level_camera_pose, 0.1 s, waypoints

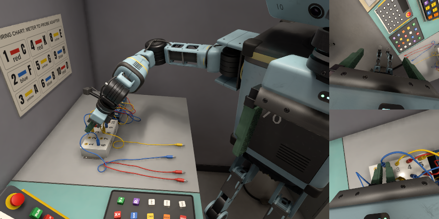R -263 492 616, -56 83 3, 6 0 100, 11. L 151 171 147, -1 100 0, -63 -1 78, 110. Base. Camera 587, 4 53 85, 100 -7 0
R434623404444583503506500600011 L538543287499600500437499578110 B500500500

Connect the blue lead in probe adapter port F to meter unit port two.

R434625404443582503505500600000 L538542287
